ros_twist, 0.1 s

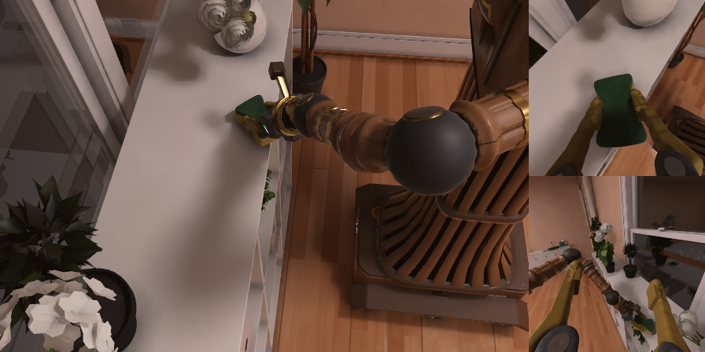R 385 21 746, 41 91 -7, 84 -41 -36, 100. L 540 137 332, 52 -50 -69, -69 -72 0, 40. Camera 416 760 1141, 10 -51 -85, -99 -13 -4

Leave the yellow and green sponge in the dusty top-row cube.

right_twist: {linear: {x: 0.000, y: 0.000, z: 0.000}, angular: {x: 0.00, y: 0.00, z: 0.00}}
right_gripper: {position: 0.100}
left_twist: {linear: {x: -0.179, y: -0.112, z: 0.015}, angular: {x: 0.03, y: 0.09, z: -0.13}}
left_gripper: {position: 0.037}
